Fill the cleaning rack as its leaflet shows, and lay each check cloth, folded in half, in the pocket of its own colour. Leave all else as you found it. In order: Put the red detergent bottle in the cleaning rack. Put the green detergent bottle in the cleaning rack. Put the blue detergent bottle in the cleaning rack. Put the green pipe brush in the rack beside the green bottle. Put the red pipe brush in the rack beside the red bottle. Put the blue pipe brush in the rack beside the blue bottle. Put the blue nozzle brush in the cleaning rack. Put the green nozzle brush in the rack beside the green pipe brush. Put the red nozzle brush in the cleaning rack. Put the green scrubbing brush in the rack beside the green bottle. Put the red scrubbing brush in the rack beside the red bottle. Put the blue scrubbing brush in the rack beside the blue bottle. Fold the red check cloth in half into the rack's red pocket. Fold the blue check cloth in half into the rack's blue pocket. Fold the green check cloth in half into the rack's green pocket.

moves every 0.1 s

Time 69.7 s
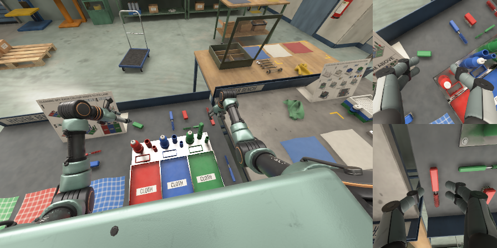C556 R552674383495598517402498481041t500470645i512529647m488529647e563616293 L416635350522585548590500457062t500540645i512462646m488461646e411621250 E490556

R499502500
R500500499500499499500
hold
hold
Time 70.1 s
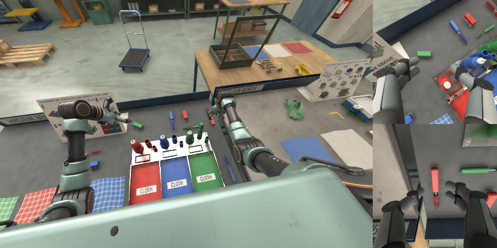C556 R552675383497599516402500479041t500470645i512529647m488529647e562616294 L416635350522585548590500457062t500540645i512462646m488461646e411621251 E490556

R500503500
R500509501
R500514501
R500517502
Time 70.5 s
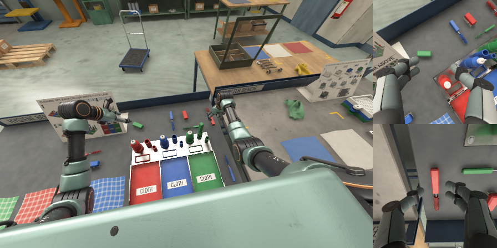C556 R552679384497599516402500479041t500470645i512529647m488529647e561615295 L416635350522585548590500457062t500540645i512462646m488461646e411621251 E490556

R499519502
R499520502
R499519502
R500518501
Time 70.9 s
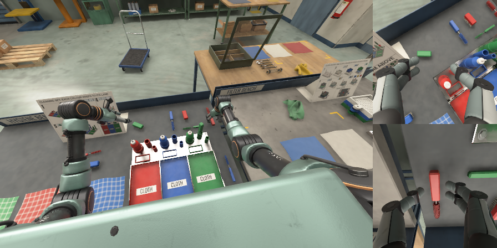C556 R551688385497599516402500479041t500470645i512529647m488529647e560613298 L416635350522585548590500457062t500540645i512462646m488461646e411621251 E490556

R500513501
R500509500
hold
R501500499
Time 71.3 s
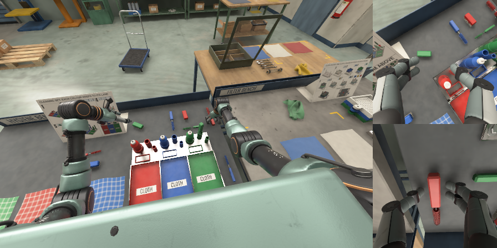C556 R551693386497599516402500479041t500470645i512529647m488529647e559611300 L416635350522585548590500457062t500540645i512462646m488461646e411621250 E490556

hold
hold
Rt500504500i500496500m500495500
Rt500505500i500495500
Rt500505500i500495500m500495500
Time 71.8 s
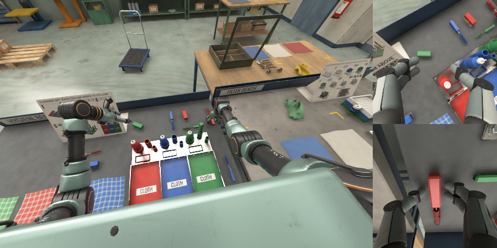C556 R551693386497599517402500479034t500474645i512525647m488525647e559611300 L416635350522585548590500457062t500540645i512462646m488461646e411621251 E490556

Rt500505500i500495500m500495500
Rt500505500i500495500m500495500
Rt500505500i500495500m500495500
Rt500505500i500495500m500495500
